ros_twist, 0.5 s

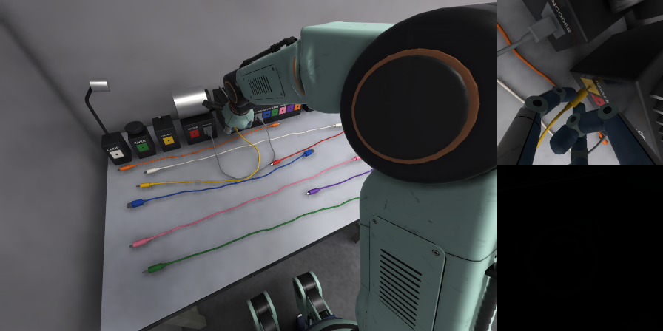R 619 25 59, 56 -5 -83, 43 -83 34, 17, tips 0 -14 148, -18 -10 95, -14 6 149. Base. Camera 89 181 466, 62 -24 -75, -37 -93 0

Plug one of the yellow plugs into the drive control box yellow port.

twist: {linear: {x: 0.014, y: 0.000, z: 0.004}, angular: {x: 0.00, y: 0.00, z: 0.00}}
gripper: {position: 0.003}
thumb: {thumb_x: 0.000, thumb_y: 0.000, thumb_z: 0.000}
index: {index_x: 0.000, index_y: 0.000, index_z: 0.000}
middle: {middle_x: 0.000, middle_y: 0.000, middle_z: 0.000}
cmd_vel: {linear: {x: 0.000, y: 0.000}, angular: {z: 0.000}}
